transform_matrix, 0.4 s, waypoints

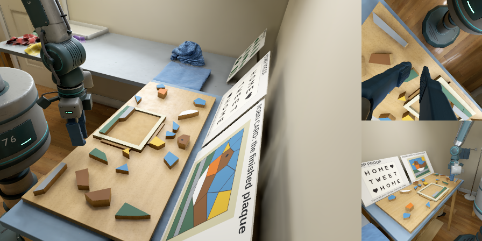R 371 109 88, 0 0 -100, -70 72 0, 25. Camera 887 -199 554, -41 71 -58, 83 55 9
matrix: -0.718 -0.697 -0.001 0.371 -0.697 0.718 0.001 0.109 0.000 0.001 -1.000 0.088; gripper: 0.025

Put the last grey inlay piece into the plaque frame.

matrix: -0.351 -0.936 0.001 0.377 -0.936 0.351 0.000 0.057 0.000 -0.001 -1.000 0.087
